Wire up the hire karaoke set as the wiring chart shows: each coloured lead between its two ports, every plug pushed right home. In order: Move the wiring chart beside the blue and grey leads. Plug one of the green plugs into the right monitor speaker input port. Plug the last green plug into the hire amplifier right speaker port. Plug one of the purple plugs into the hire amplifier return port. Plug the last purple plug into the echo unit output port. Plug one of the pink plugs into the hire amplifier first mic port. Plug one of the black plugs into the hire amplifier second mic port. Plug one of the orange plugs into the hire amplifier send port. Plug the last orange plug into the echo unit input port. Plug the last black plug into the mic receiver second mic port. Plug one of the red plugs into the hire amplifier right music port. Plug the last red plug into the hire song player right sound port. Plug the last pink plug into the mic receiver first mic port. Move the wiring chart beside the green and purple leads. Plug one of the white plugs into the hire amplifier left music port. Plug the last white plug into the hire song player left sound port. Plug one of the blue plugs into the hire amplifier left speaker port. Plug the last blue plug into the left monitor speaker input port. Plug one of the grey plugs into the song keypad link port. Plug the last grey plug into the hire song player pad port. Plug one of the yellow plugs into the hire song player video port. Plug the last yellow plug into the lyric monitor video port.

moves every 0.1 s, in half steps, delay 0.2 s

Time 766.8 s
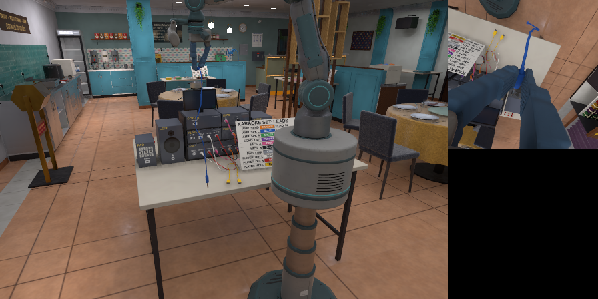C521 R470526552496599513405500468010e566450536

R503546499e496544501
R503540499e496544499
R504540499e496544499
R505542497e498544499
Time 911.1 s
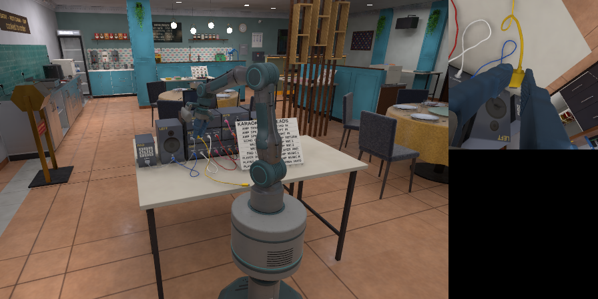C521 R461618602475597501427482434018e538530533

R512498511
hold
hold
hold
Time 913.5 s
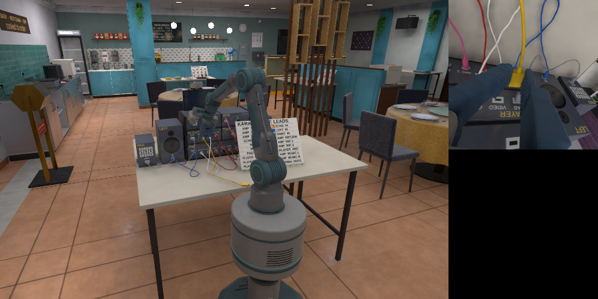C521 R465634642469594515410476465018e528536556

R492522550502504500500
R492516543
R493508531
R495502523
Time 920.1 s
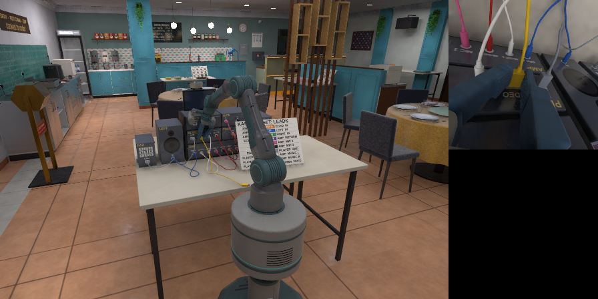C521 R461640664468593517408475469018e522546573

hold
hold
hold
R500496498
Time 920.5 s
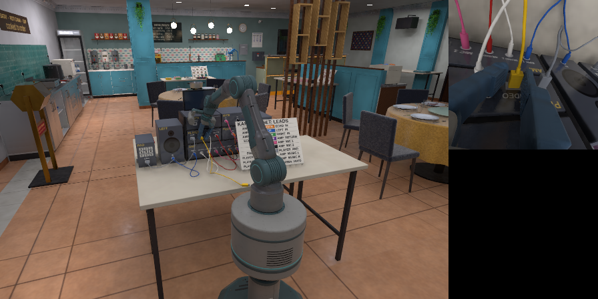C521 R461640663468593517408475469025e522546573

R501490496
R504484493
R510476490
R513474486
R510480490
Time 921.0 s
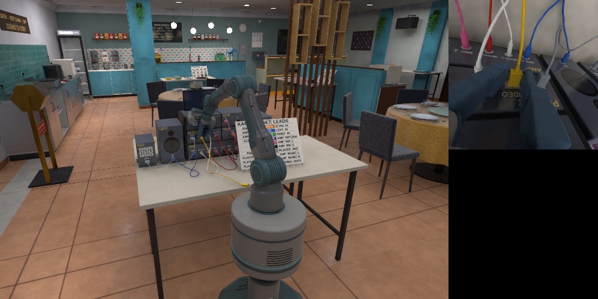C521 R461639662468593517408475469025e522545572

hold
hold
hold
R509486486
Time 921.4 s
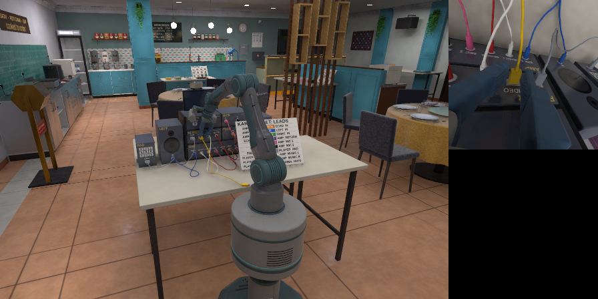C521 R463635661468593517408475469025e524544570

R516474473
R523462458502506498500
R526462446500510498500
R523468437498514498500
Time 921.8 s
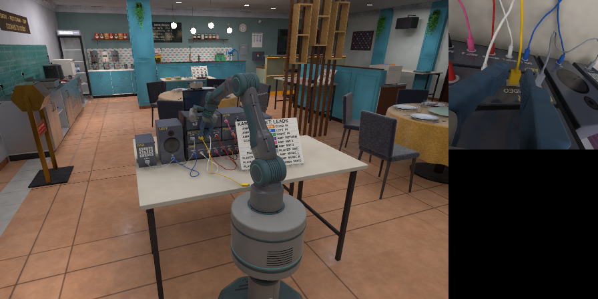C521 R464633658468593517408475469025e525542567

R519476430499518496500
R515478425499522496500
R513476425498522496500
R517480431498524496500
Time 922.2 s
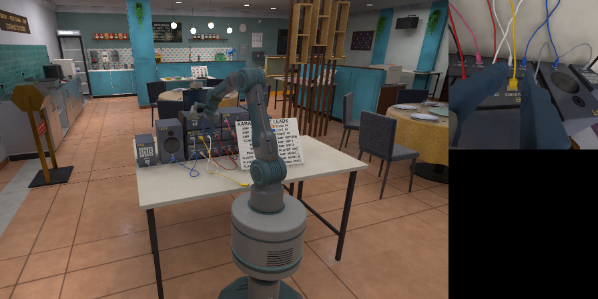C521 R468627646472594520405476478025e530535554

R518486441498526496500
R520492448498528498500
R522498455498530500500
R524502459498532500500
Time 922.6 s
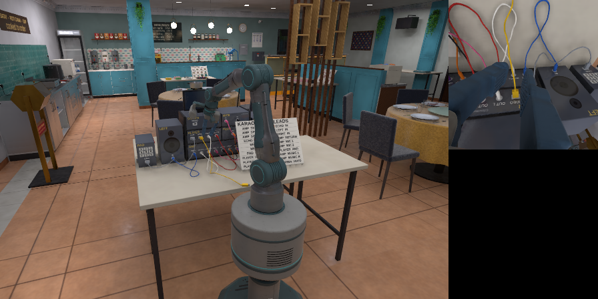C521 R471623632478595524402479496025e535531542

R522504464498532500500
R523506466498532500500
R525506466498532501500
R525504463500534500500
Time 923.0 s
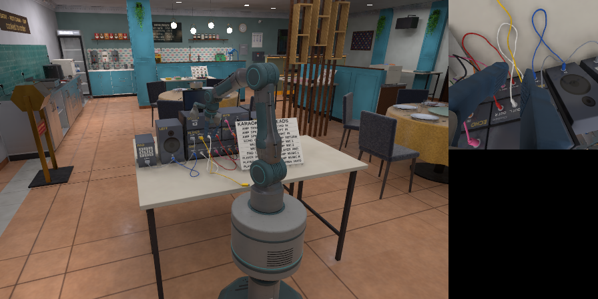C521 R476624623484595527404479519025e539530534

R523504462499534498500
R523506461497532499500
R523506464498532501500
R526506463498534501500
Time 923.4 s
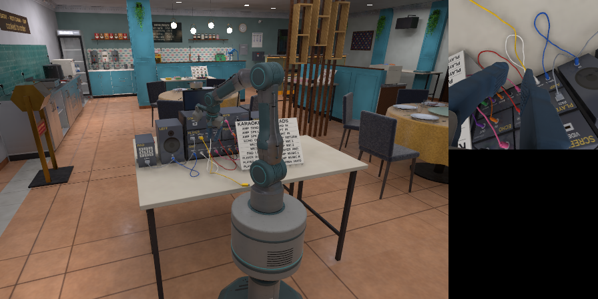C521 R480626616491595530412479541025e542529529

R527506462500534500500
R526508462500532500500
R524510462499532501500
R524510462497534500500
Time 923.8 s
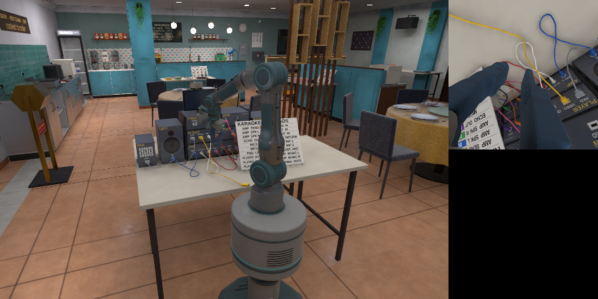C521 R485627609498595531424478562025e546529524

R523508462498534499500
R522506462498532499500
R523508463497532501500
R520506468499530502500
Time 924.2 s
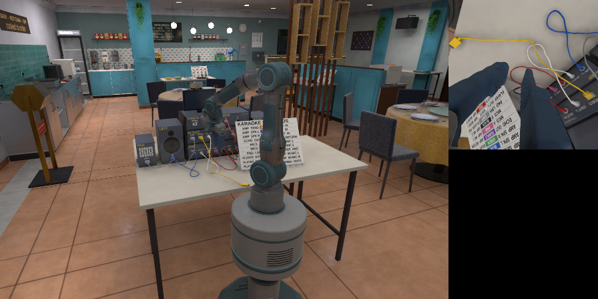C521 R490630601505595530442479578025e549529521

R518504471500526500500
R513502477498520499500
R510502482498514499500
hold
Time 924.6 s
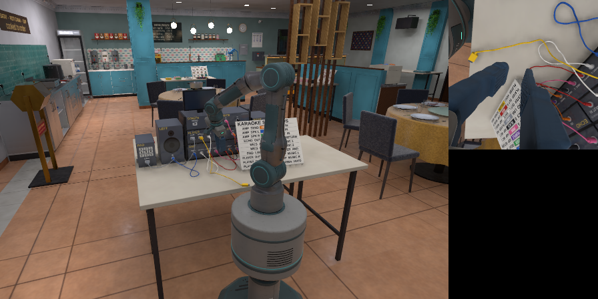C521 R494631594511596528460479589025e551529519

hold
R501498496
hold
hold
R502498501
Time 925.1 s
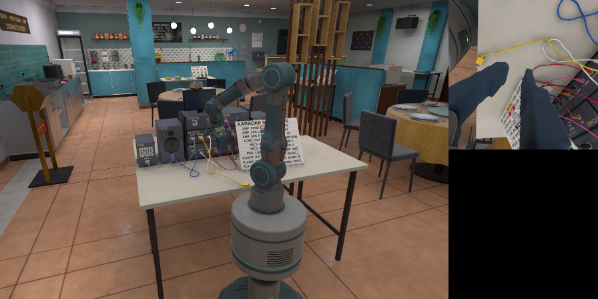C521 R495632592513596526466480592025e551529519

R503498503 B498501500
R505498505 B497502500
R505498505 B496503500
R505498510 B495503500
R507498512 B494504500
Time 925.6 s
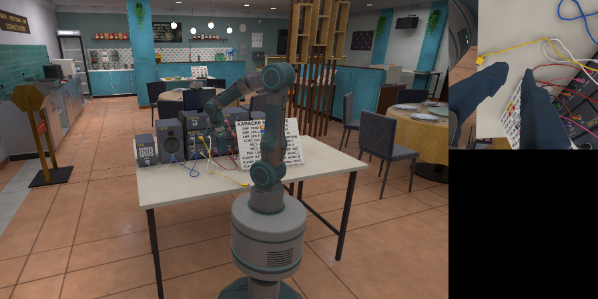C521 R495632592512596526466480592025e551529519

R509496513 B493504500
R508498515 B492505500
R510498517 B491506500
R508498521 B490506500
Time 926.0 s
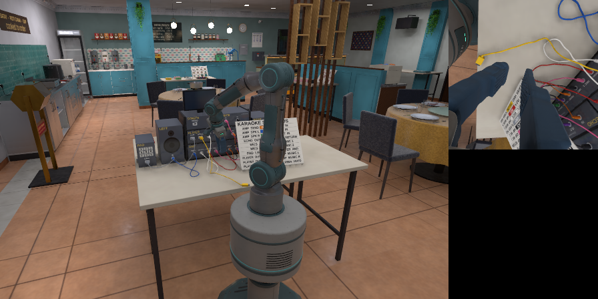C521 R495632592513596526466480592025e549529516

R510496522 B489507500
R512496522 B489507500
R512498524 B488508500
R513500527 B487508500
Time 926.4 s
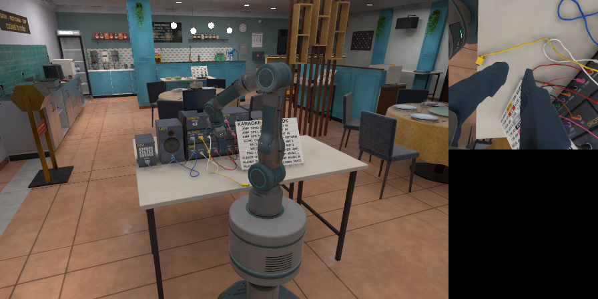C521 R495632592512596526466480592025e546529513

R513498527 B487508500
R513496529 B487509500
R514498531 B486509500
R514498529 B485509500
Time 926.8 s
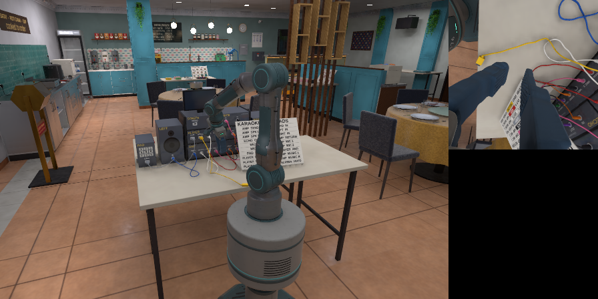C521 R495632592512596526466480592025e542529510

R516496530 B485509501
R516496532 B485510501
R514498531 B485510500
R514498531 B485509500
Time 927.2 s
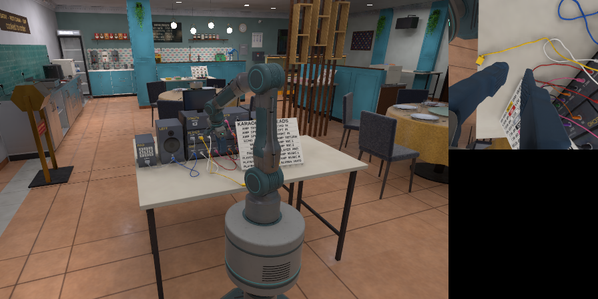C521 R496632592512596526465480592025e537529506

R514498531 B486509500
R514498529 B486509500
R513498529 B486509500
R513496527 B486509500
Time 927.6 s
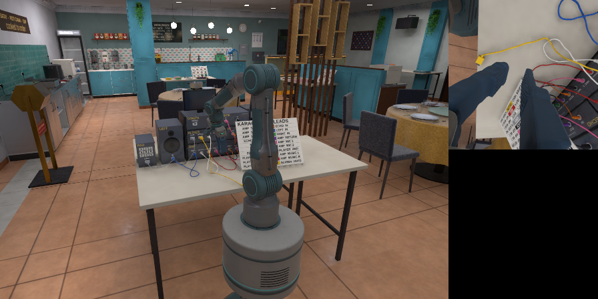C521 R496632592512596526465480592025e532529503

R513498527 B486508500
R513498527 B487508500
R514498525 B488508500
R512498522 B489507500
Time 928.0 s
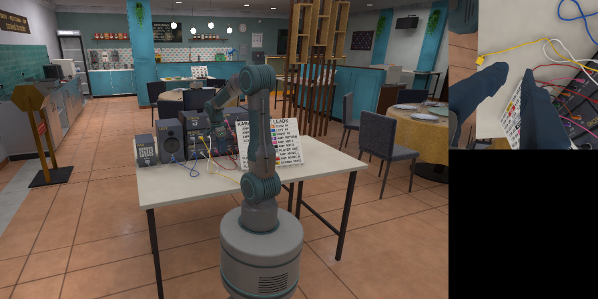C521 R495632592512596526465480592025e528529500

R510498522 B490506500
R511496520 B490506500
R510498517 B491506500
R508498515 B492505500
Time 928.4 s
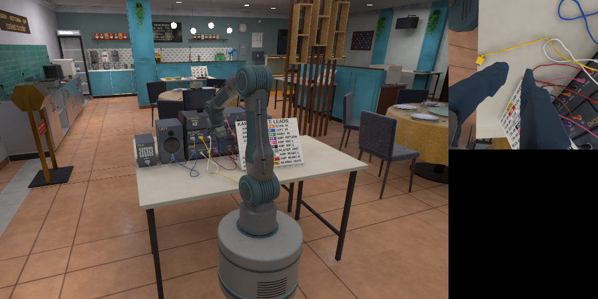C521 R496632592512596526465480592025e525530498

R506498514 B493504500
R505498512 B494504500
R506496508 B495503500
R505498506 B496502500
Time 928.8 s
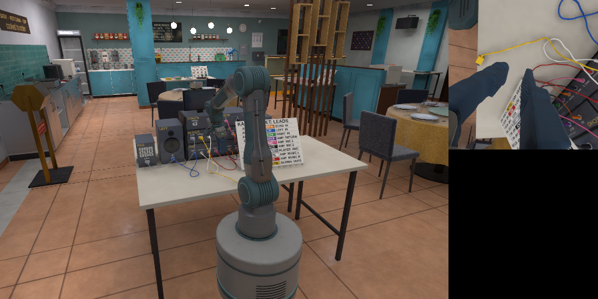C521 R496632592512596526465480592025e523530497

B498502500
R502498501
hold
hold
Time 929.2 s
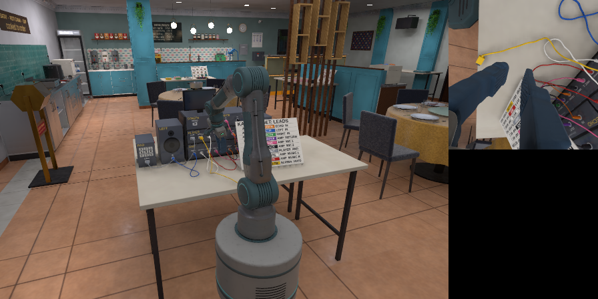C521 R496632592512596526465480592025e522531496

hold
hold
R510506493500504500500
R521518485501508498500
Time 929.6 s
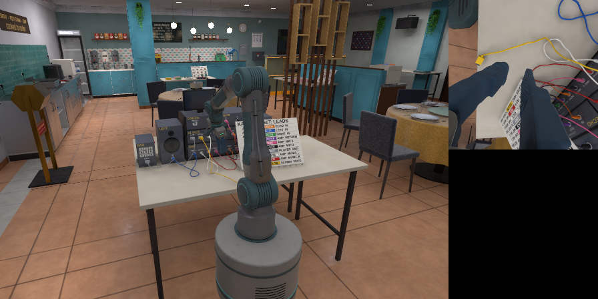C521 R495632592512596526465480592025e522531496

R536526477502512499500
R544530472502516499500
R548534470502518499500
R547538470502518498500
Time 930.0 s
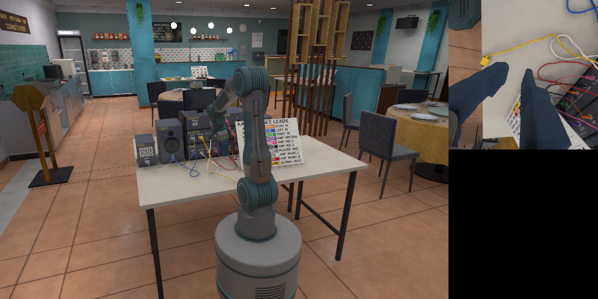C521 R501636589515595526471479593025e523530495

R545538471502518498500
R548540470502518496500
R551542470502518496500
R552542469502516498500
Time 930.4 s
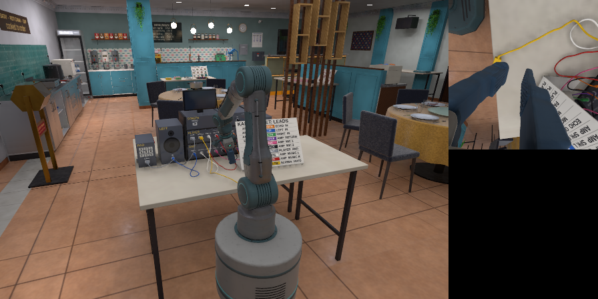C521 R510645583519595525484478596025e524530493

R549538471502516498500
R544538472502516498500
R535540479502514498500
R527542488500512498500
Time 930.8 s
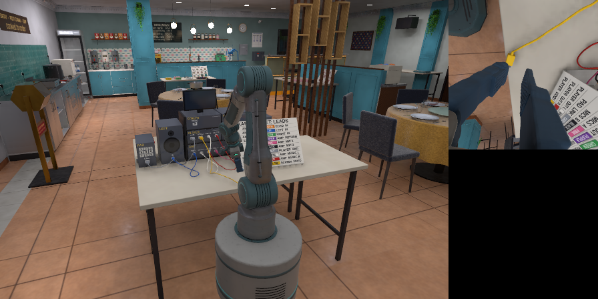C521 R521654578524594524495476597025e525530493

R518542496500508498500
R510540501
R504532499
R502522500
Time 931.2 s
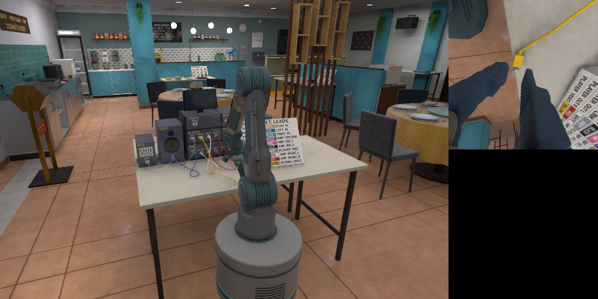C521 R526663576526594523502476597025e524531499

R500510500
R500502500
hold
hold
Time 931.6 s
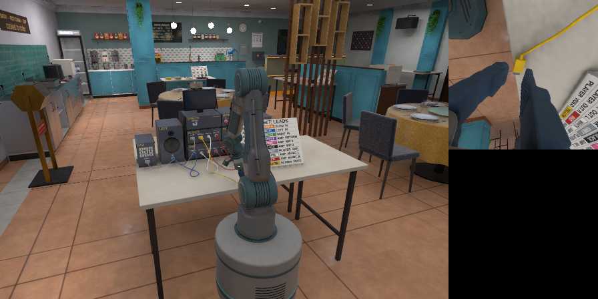C521 R526668576526594523502476597025e523532504

hold
R500504500
R501510504
R501516506500498502500
R501518506
R502520504
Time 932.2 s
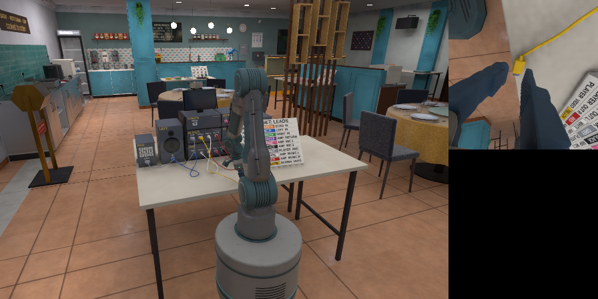C521 R526669577526594523502476597025e523533506

R502520504
R500518502
R500516502
R500510502
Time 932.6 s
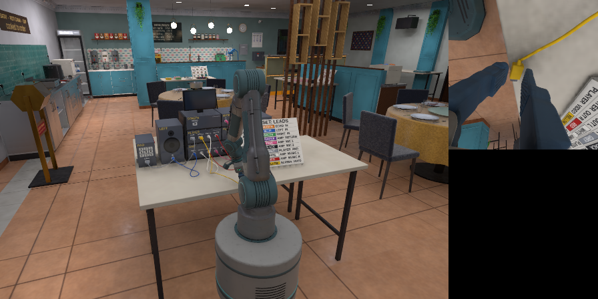C521 R526673578525594523502476597025e522534511

R500506500500500502496
R500504498
hold
R500502498
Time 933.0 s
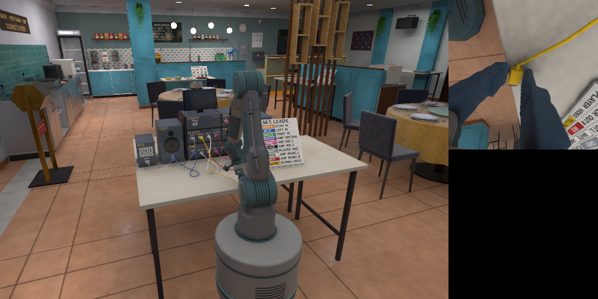C521 R526676579525594523502476597025e522535514

R502504498
R502504498
R502502500
hold
